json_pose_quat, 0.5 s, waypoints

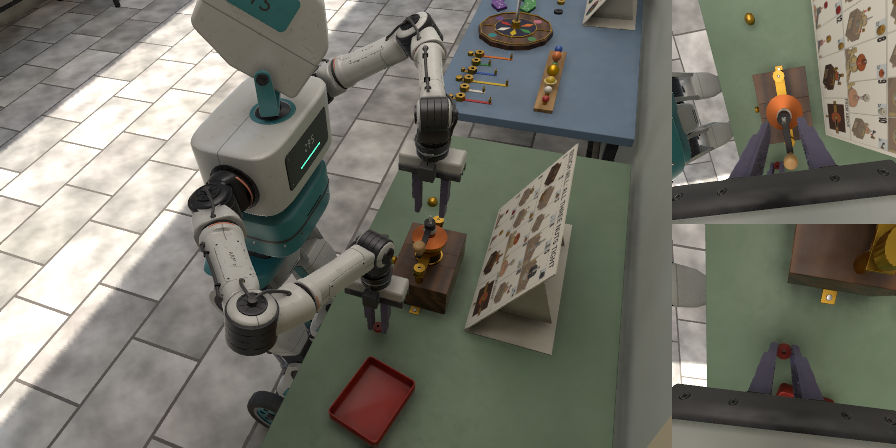R 373 -193 40, 0 0 -100, 100 2 0, 21. L 429 6 244, 0 6 -100, 100 0 0, 44. Base. Camera 650 -856 1093, -33 62 -71, 92 39 -8
{"right": {"position": [0.373, -0.193, 0.040], "rotation": [0.001, 0.701, 0.713, -0.002], "gripper": 0.021}, "left": {"position": [0.429, 0.006, 0.244], "rotation": [0.024, -0.709, -0.705, -0.022], "gripper": 0.044}, "base": [0.000, 0.000, 0.000]}

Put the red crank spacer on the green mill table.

{"right": {"position": [0.373, -0.193, 0.021], "rotation": [0.001, 0.702, 0.713, -0.001], "gripper": 0.011}, "left": {"position": [0.429, 0.009, 0.220], "rotation": [0.019, -0.707, -0.707, -0.019]}}
